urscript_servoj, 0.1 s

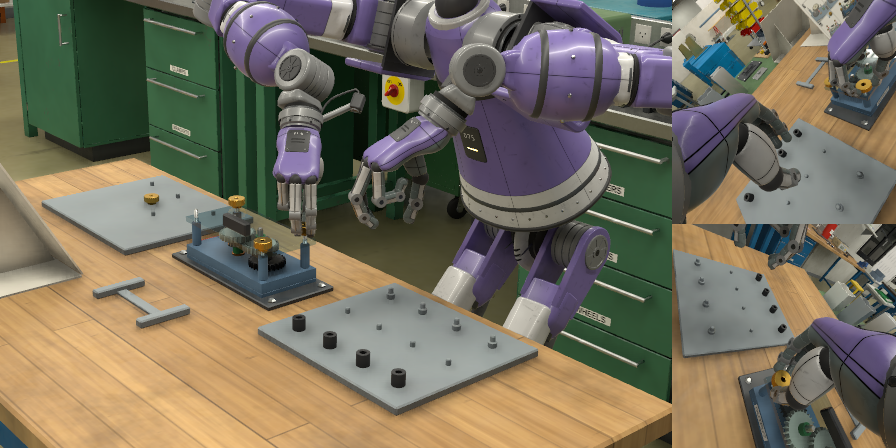R joints 132 20 -108 110 66 -48 58, 474 89 99, 0 0 -100, 70 71 1, 19, tips 15 29 124, 24 62 125, 6 64 125, -10 43 56. L joints 149 80 -114 122 87 -57 19, 472 270 163, 0 0 -100, -91 42 0, 37, tips 16 -21 124, 24 -73 125, 6 -72 125, -10 -40 66. Torso joints 405. Base. Camera 1408 1311 662, -59 -73 -34, -78 63 1
servoj([2.3115, 0.3417, -1.8904, 1.9184, 1.1494, -0.8412, 1.0161]) # right
rq_move(205) # right
set_thumb([0.015, 0.029, 0.124]) # right
set_index([0.024, 0.062, 0.125]) # right
set_middle([0.006, 0.064, 0.125]) # right
set_ring([-0.010, 0.043, 0.056]) # right
servoj([2.6089, 1.3930, -1.9949, 2.1232, 1.5119, -0.9966, 0.3315]) # left
rq_move(157) # left
set_thumb([0.016, -0.021, 0.124]) # left
set_index([0.024, -0.073, 0.125]) # left
set_middle([0.006, -0.072, 0.125]) # left
set_ring([-0.010, -0.040, 0.066]) # left
set_torso([0.405])
set_base([0.000, 0.000, 0.0000])

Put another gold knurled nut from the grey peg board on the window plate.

servoj([2.3049, 0.3411, -1.8930, 1.9184, 1.1384, -0.8401, 1.0208]) # right
rq_move(246) # right
set_thumb([0.016, 0.039, 0.122]) # right
set_index([0.023, 0.056, 0.124]) # right
set_middle([0.005, 0.060, 0.124]) # right
set_ring([-0.010, 0.044, 0.056]) # right
set_thumb([0.015, -0.020, 0.124]) # left
set_base([0.000, 0.000, 0.0001])
